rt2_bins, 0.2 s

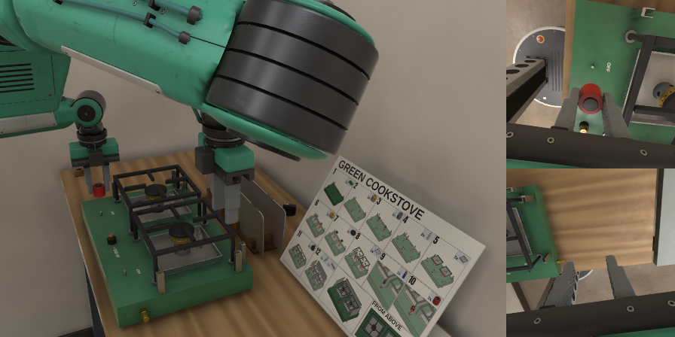R 332 -283 321, 0 0 -100, -1 -100 0, 40. L 222 217 154, 0 0 -100, 100 -10 0, 29. Base. Camera 32 -901 717, 45 79 -42, 87 -48 3

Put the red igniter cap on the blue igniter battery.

0 128 128 128 128 128 128 163 127 97 124 129 128 128 255 128 128 128
